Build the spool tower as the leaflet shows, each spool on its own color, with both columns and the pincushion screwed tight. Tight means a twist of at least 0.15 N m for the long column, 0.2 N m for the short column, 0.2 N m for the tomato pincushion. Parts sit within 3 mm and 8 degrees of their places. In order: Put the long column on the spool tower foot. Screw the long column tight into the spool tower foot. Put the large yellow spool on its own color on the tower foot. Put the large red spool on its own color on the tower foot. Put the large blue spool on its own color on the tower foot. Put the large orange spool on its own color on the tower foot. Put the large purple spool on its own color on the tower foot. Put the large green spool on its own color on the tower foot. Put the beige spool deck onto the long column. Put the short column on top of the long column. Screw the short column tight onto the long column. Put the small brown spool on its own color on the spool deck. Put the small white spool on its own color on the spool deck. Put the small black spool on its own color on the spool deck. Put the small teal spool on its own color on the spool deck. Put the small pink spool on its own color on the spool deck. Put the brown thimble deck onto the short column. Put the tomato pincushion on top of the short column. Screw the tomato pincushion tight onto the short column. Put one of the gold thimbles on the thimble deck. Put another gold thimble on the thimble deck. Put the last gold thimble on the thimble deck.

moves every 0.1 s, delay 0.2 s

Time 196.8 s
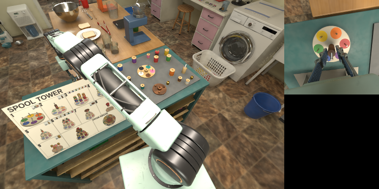C554 R400655388500600501572499570035e460564326 E482554

R500501500500446500500e505499505
R500501500500445500500e506500505
R500500500500446500500e505500505
R500500500500447500500e505501505
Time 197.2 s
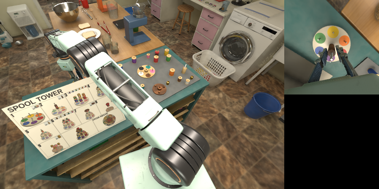C554 R400656388499600500486499599035e462564329 E482554

R500500500500446500500e505501505
R500500500500445500500e504502504
R500500500500445500500
R499500500500446500500
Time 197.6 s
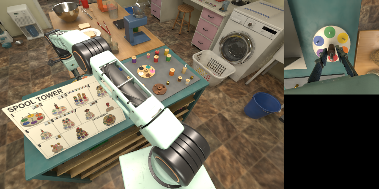C554 R400655388499600500424500565035e464564331 E482554

R499500500500446500500
R500500500500447500500
R501500500500449500500
R501500500500462500500
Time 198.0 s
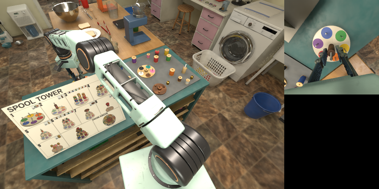C554 R400655388500600499401500487035e465565333 E482554

R500501500500478500500
R500500500500485500500
R500501499499487500500e507504507
R500501500499488500480e513509513
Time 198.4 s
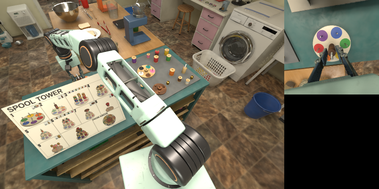C554 R400655388500600500424500435035e466566334 E482554

R500501502500492501500e511508511
R500501501500501500500e505503503
R500501500500518500500
R500501500500536500500
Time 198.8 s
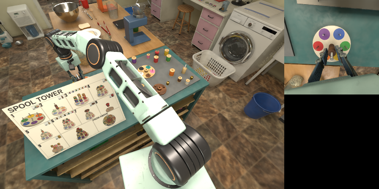C554 R400656388500600499436499423028e470569338 E482554

R500501500500547500500
R500501500500552500500
R500501500500554500500
R500501500500554500500
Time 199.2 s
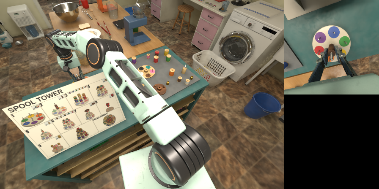C554 R400656388499600499405499470027e469567337 E482554

R500501500500555500500
R500501500500555500500
R500501500500555499500
R500501500500554499500
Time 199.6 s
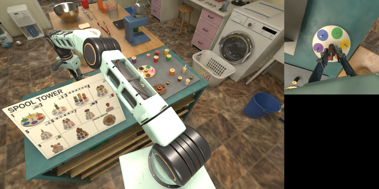C554 R400656388499600500414499550027e468565335 E482554

R500501500500554500500
R500501500500554500500
R500501500500554500500
R500501501500554500500
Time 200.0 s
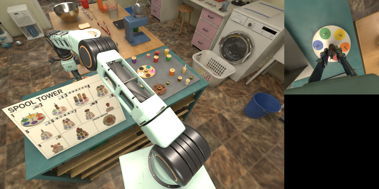C554 R400656388499600501468499595027e466565334 E482554

R500501501500555500500
R499501501500554500500
R499501501500553500500
R500501501500554500500
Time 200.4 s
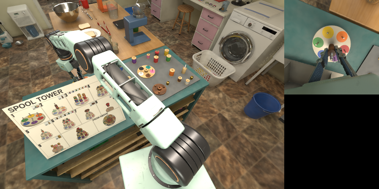C554 R400656388500600501550499587027e464564332 E482554

R500501501500555500500
R500501501500554500500
R500501501500554500500
R500501501500554500500
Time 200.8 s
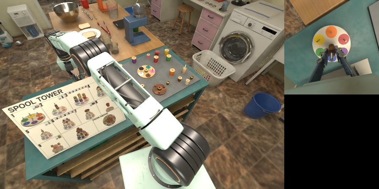C554 R400656388500600500597499523027e462565330 E482554

R500501501501554500500
R500501501501554499500
R500501501500554499500
R501501501500554500500
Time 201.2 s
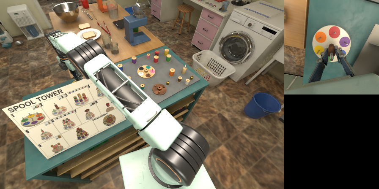C554 R400657388501600500576499435027e459566327 E482554

R501501501500554500500
R501501501500555500500
R500501500500555499500
R500501500500552499500
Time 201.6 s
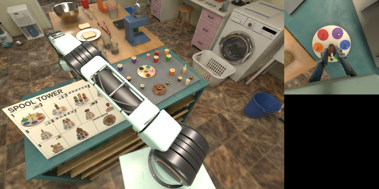C554 R400657388500600499514499401027e458567326 E482554

R500501500500538499500
R500501500500522500500
R500501500501515500500
R501502500500514499500e495504494
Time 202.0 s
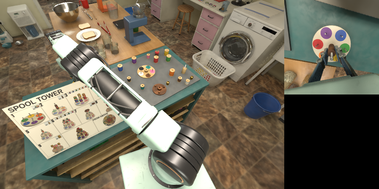C554 R400657388500600499445499417027e457567325 E482554

R501502500500513499500e488511489
R500502500500508500500e490509489
hold
hold
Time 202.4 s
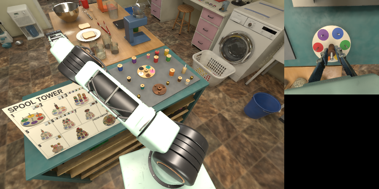C554 R400656388500600499428499431027e454568322 E482554

hold
R500500500500499499515
R500499500500496499508
R500499500500481500500
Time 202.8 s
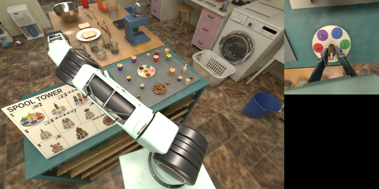C554 R400656388499600499426499433027e453569321 E482554

R500499500500464500500
R500499501500453500500
R499500500500448500500
R499500499500446501500
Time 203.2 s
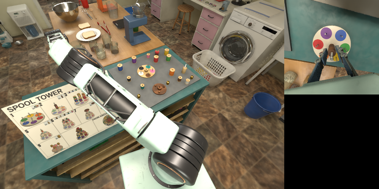C554 R400656388501600499456499410035e454569321 E482554

R500499500500445501500
R501500501500445500500
R501501500500447500500
R500500499500447500500
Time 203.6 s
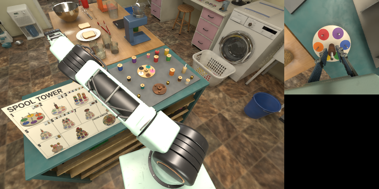C554 R400655388501600500537499407035e455567323 E482554

R500499500500446500500
R500500501500446500500
R500501500500445500500
R500500499500446500500
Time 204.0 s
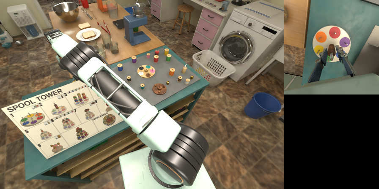C554 R400655388501600500593499464035e457566325 E482554

R500500500500446500500
R500500500500446500500
R500500500500445500500e502498502
R500499500500446500500
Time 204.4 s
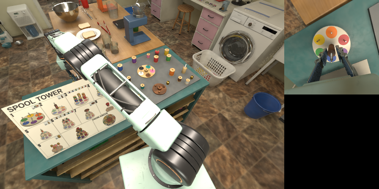C554 R400656388500600501590499544035e459565326 E482554

R500500500500445500500
R500500500500446500500
R500500500500446500500
R500500500500446500500
